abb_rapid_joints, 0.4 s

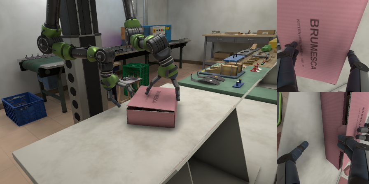R joints -11 -28 116 0 -90 -11, 349 -153 859, 57 23 -79, 73 30 62, 78, tips 0 -48 146, 12 47 146, -12 47 146. L joints -37 21 73 -25 -79 -120, 519 -77 893, -18 -7 -98, 91 37 -20, 126, tips 0 75 145, 12 -74 147, -12 -74 147. Torso joints 734. Base. Camera 924 -817 1213, -56 76 -34, 81 58 -4
T_ROB_R: MoveAbsJ [-10.9,-28.5,116.5,-0.3,-89.8,-11.3], vmax, fine, tool0;
T_ROB_R: g_MoveTo 77.7;
T_ROB_R: Set_thumb [0.0,-48.2,145.8];
T_ROB_R: Set_index [11.5,46.7,146.4];
T_ROB_R: Set_middle [-11.5,46.5,146.4];
T_ROB_L: MoveAbsJ [-36.7,21.4,72.5,-24.9,-79.5,-119.6], vmax, fine, tool0;
T_ROB_L: g_MoveTo 126.1;
T_ROB_L: Set_thumb [0.0,74.6,145.1];
T_ROB_L: Set_index [11.5,-73.7,146.7];
T_ROB_L: Set_middle [-11.5,-73.7,146.7];
Set_torso [733.9];
Set_base [0.0,0.0,0.0];

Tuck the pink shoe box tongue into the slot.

T_ROB_R: MoveAbsJ [-10.9,-28.3,118.0,-0.4,-91.5,-11.3], vmax, fine, tool0;
T_ROB_R: g_MoveTo 84.7;
T_ROB_R: Set_thumb [0.0,-47.9,145.8];
T_ROB_R: Set_index [11.5,54.3,146.5];
T_ROB_R: Set_middle [-11.5,53.5,146.2];
T_ROB_L: MoveAbsJ [-36.8,21.4,72.6,-24.8,-79.6,-119.5], vmax, fine, tool0;
T_ROB_L: g_MoveTo 116.7;
T_ROB_L: Set_thumb [0.0,67.5,148.1];
T_ROB_L: Set_index [11.5,-73.3,147.0];
T_ROB_L: Set_middle [-11.5,-73.3,146.9];
